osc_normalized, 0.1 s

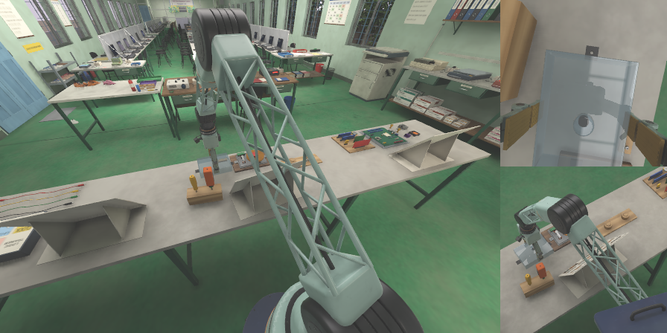R 900 171 90, 0 1 -100, 100 5 0, 143. Camera 59 186 810, 70 -21 -68, -29 -96 0

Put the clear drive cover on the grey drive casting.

[0.034, -0.143, 0.019, 0.004, 0.006, -0.010, -0.52]
